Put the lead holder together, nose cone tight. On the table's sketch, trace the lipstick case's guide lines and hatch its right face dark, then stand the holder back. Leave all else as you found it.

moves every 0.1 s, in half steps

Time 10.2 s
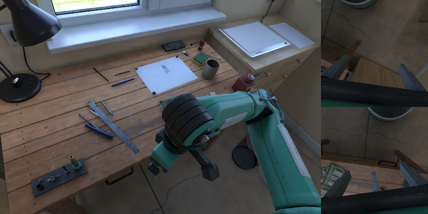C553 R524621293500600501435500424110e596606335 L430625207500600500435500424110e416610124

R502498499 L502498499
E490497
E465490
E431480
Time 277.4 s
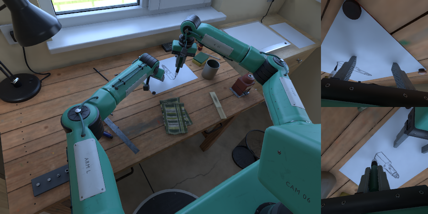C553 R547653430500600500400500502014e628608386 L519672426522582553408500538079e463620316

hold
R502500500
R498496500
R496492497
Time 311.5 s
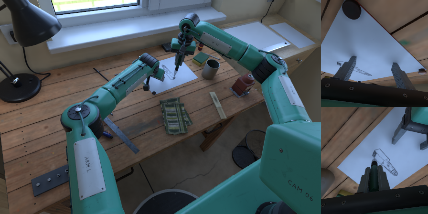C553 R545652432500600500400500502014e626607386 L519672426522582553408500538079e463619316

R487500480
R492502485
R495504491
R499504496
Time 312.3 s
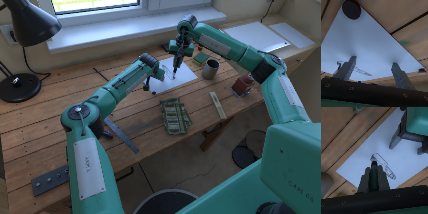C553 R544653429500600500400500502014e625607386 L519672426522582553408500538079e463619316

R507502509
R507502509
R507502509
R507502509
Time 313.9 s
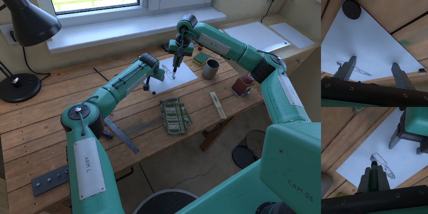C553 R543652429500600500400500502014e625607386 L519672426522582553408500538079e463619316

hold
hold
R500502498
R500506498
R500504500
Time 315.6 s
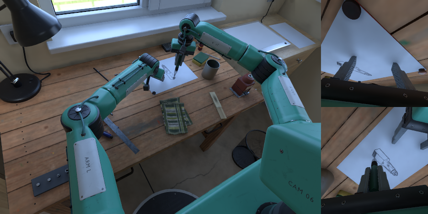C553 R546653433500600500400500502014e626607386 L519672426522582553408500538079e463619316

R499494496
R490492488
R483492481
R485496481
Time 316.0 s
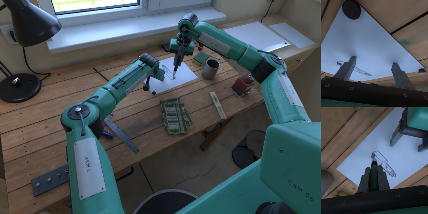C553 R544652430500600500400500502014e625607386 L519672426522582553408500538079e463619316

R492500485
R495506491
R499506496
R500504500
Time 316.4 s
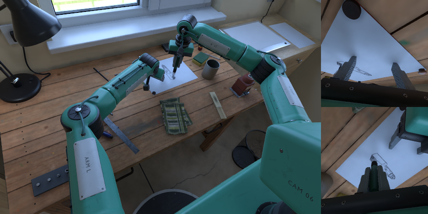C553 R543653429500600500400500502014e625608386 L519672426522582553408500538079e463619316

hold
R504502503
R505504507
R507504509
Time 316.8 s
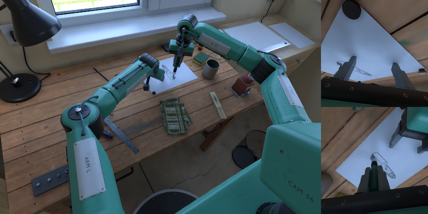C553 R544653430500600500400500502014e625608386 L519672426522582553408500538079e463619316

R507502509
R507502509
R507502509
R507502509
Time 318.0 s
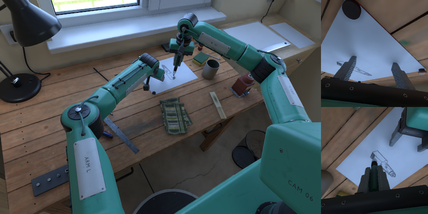C553 R543652431500600500400500502014e625607386 L519672426522582553408500538079e463619316

R492500485
R497504491
R499506496
R500504500
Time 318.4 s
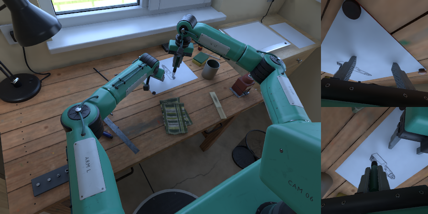C553 R543653429500600500400500502014e625608386 L519672426522582553408500538079e463619316

hold
R504502503
R507502507
R507502509
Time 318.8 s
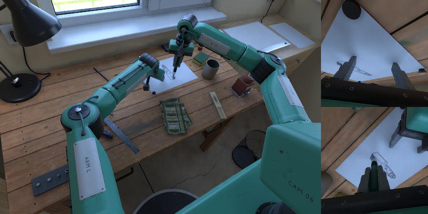C553 R544653430500600500400500502014e625608386 L519672426522582553408500538079e463619316

R507502509
R507502509
R507502509
R507502509
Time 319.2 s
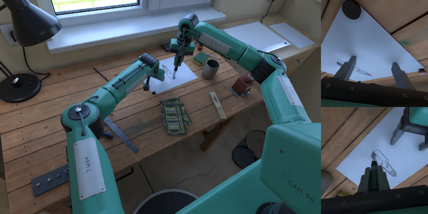C553 R545653432500600500400500502014e625608386 L519672426522582553408500538079e463619316

R507502509
R505504505
R504502501
R500498500
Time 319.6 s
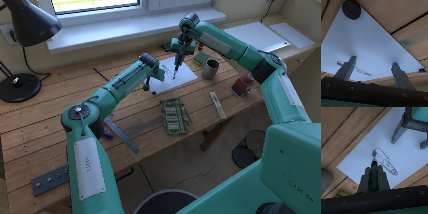C553 R546653433500600500400500502014e625607386 L519672426522582553408500538079e463619316

R498494498
R490492488
R483492481
R485496480
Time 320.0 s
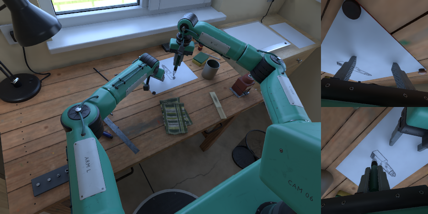C553 R543652431500600500400500502014e625607386 L519672426522582553408500538079e463619316

R490500484
R495504491
R497506495
R500504498
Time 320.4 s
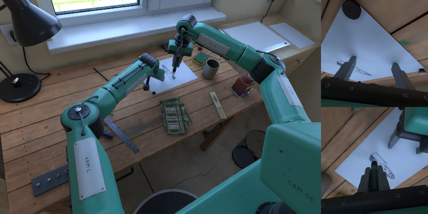C553 R543653430500600500400500502014e624608386 L519672426522582553408500538079e463619316

R502502500
R505502505
R507502507
R507502507
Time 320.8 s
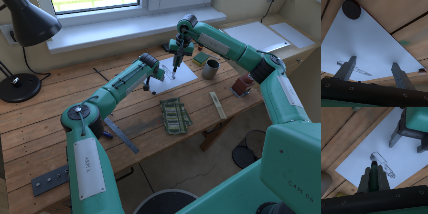C553 R544653431500600500400500502014e625608386 L519672426522582553408500538079e463619316

R509502507
R509500507
R509500507
R507500507
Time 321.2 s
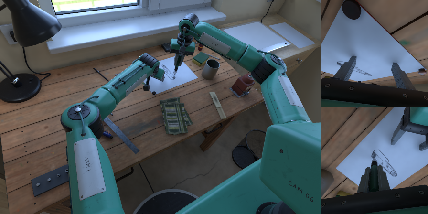C553 R545653432500600500400500502014e625608386 L519672426522582553408500538079e463619316

R505500507
R503500505
hold
R500496500
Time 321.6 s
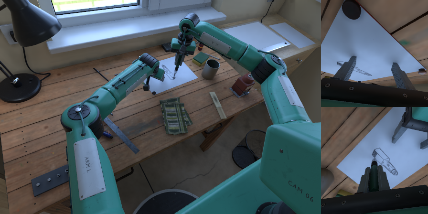C553 R546653433500600500400500502014e625607386 L519672426522582553408500538079e463619316

R496492497
R490490488
R483494481
R485498481
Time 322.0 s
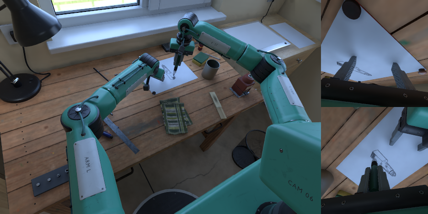C553 R544652431500600500400500502014e625607386 L519672426522582553408500538079e463619316

R490500484
hold
hold
hold
R498502498
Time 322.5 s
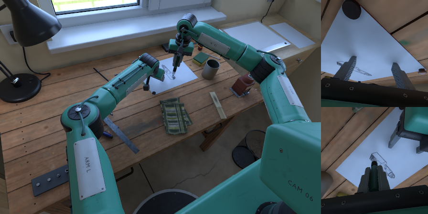C553 R543652430500600500400500502014e624607386 L519672426522582553408500538079e463619316

R498506498
R500506498
R502502500
R504502503
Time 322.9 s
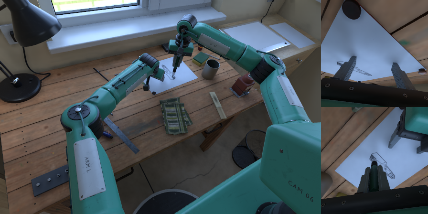C553 R543653430500600500400500502014e625608386 L519672426522582553408500538079e463619316

R505502505
R507502509
R509502509
R507502509
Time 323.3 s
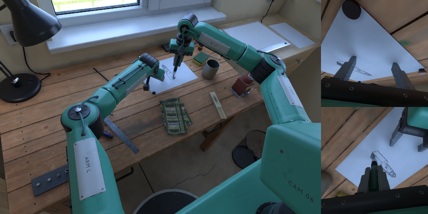C553 R544653431500600500400500502014e625608386 L519672426522582553408500538079e463619316

R507502509
R505502509
R505504507
hold
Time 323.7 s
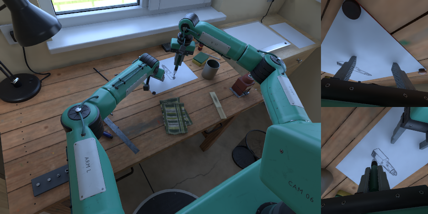C553 R545653433500600500400500502014e625608386 L519672426522582553408500538079e463619316

R504502503
R502498500
R498494498
R490492488
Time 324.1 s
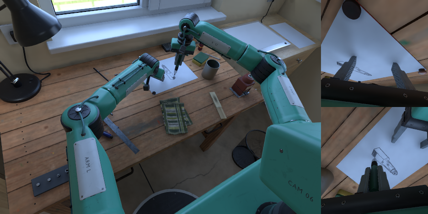C553 R546653433500600500400500502014e625607386 L519672426522582553408500538079e463619316

R483494481
R485498480
R492500485
R497504491
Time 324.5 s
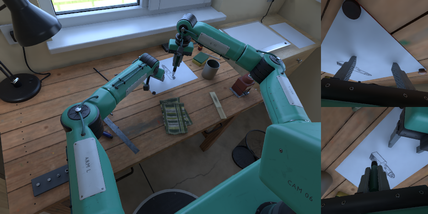C553 R543653430500600500400500502014e624607386 L519672426522582553408500538079e463619316

R499506496
hold
R502502500
R504504503
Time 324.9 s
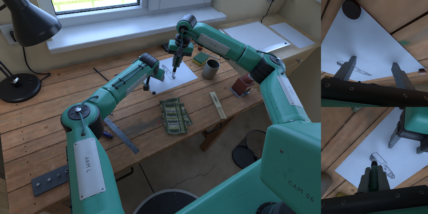C553 R543653430500600500400500502014e624608386 L519672426522582553408500538079e463619316

R507502507
R509504509
R507502509
R507502509
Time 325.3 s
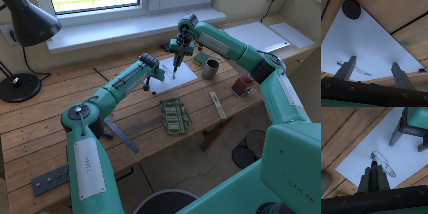C553 R544653432500600500400500502014e625608386 L519672426522582553408500538079e463619316

R507502509
R507502509
R507502507
R505502505
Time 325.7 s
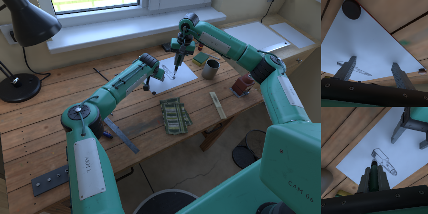C553 R545653433500600500400500502014e625608386 L519672426522582553408500538079e463619316

hold
R500498500
R496494497
R490492488
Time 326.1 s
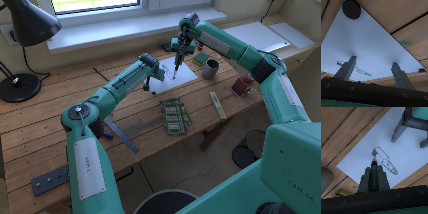C553 R546653434500600500400500502014e625607386 L519672426522582553408500538079e463619316

R483492481
R485496481
R490500484
R497504491
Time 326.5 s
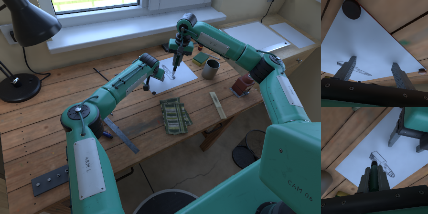C553 R543652430500600500400500502014e624607386 L519672426522582553408500538079e463619316

R501506496
hold
R500500500
R503500505
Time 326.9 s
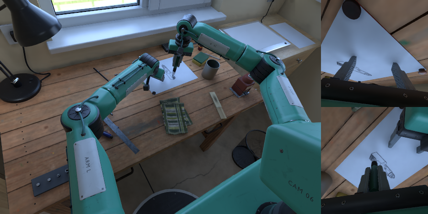C553 R543653430500600500400500502014e624608386 L519672426522582553408500538079e463619316

R505502507
R507502507
R507502509
R507502509
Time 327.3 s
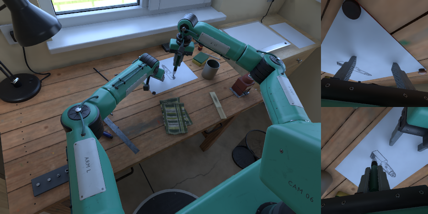C553 R544653432500600500400500502014e624608386 L519672426522582553408500538079e463619316

R507502507
R507502507
R505502509
R503502507
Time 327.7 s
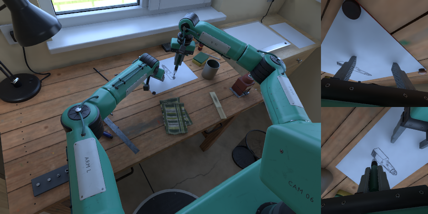C553 R545653434500600500400500502014e625608386 L519672426522582553408500538079e463619316

hold
R500498498
R497494493
R490492486
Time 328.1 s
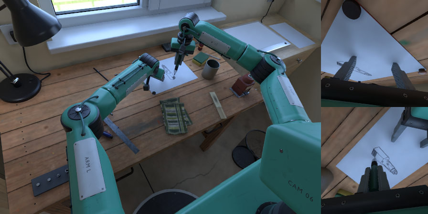C553 R545653434500600500400500502014e625607386 L519672426522582553408500538079e463619316

R483492481
R487496482
R492500485
R497504491
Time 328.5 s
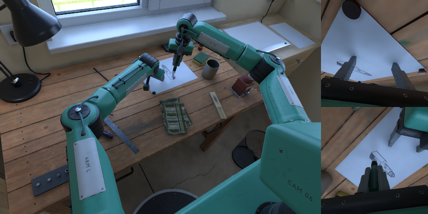C553 R543652431500600500400500502014e624607386 L519672426522582553408500538079e463619316

R499504496
R500504498
R502502500
R503502505
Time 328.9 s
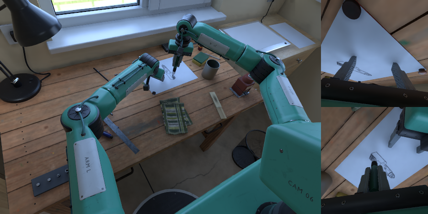C553 R543653430500600500400500502014e624608386 L519672426522582553408500538079e463619316

R505502507
R507502509
R507502509
R507504507
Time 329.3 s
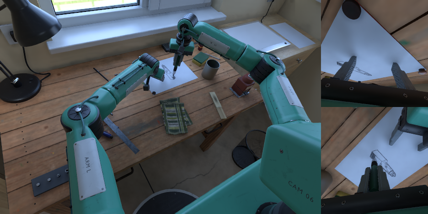C553 R544653432500600500400500502014e624608386 L519672426522582553408500538079e463619316

R507504507
R507504509
R507504509
hold
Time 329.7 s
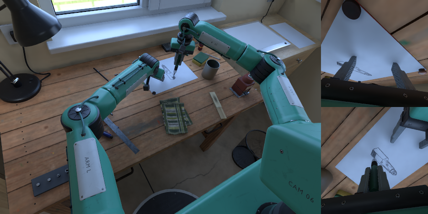C553 R545653434499600499400500502014e624608386 L519672426522582553408500538079e463619316

R502502500
R500498500
R498494498
R492494489
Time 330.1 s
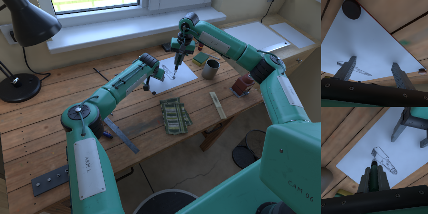C553 R545653434500600500400500502014e624607386 L519672426522582553408500538079e463619316

R483494479
R485496480
R492498485
R498500490
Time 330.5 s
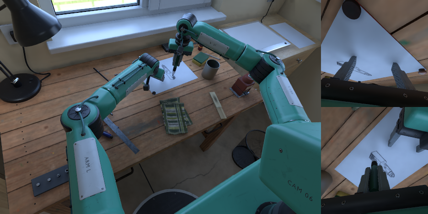C553 R543652431500600500400500502014e624607386 L519672426522582553408500538079e463619316

hold
hold
hold
R498502498
R498506498
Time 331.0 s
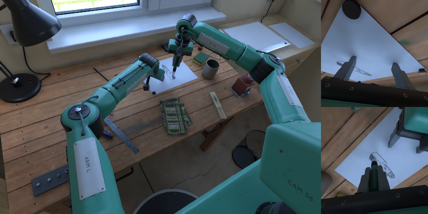C553 R543653430500600500400500502014e624608386 L519672426522582553408500538079e463619316

R500504500
R502504502
R505504505
R507504507
